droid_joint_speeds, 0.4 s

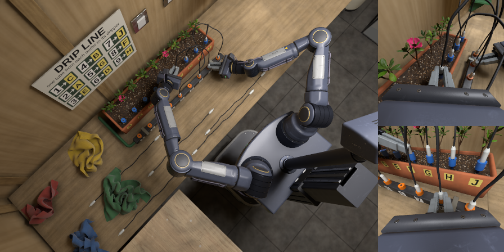R joints 45 65 59 112 -154 34 82, 598 -115 61, 79 37 -48, 42 -91 0, 11. L joints 26 69 56 63 -19 39 -66, 697 46 126, 38 -79 -49, -90 -43 -1, 11. Torso joints 504. Base. Camera 275 393 1307, 14 -15 -98, -72 -69 0

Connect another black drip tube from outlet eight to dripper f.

[-0.01, -0.03, 0.01, 0.00, 0.03, -0.01, 0.00, 1.00, 0.00, -0.02, 0.00, 0.01, 0.01, 0.01, 0.01, 1.00, -0.001, 0.000, 0.000, 0.000]
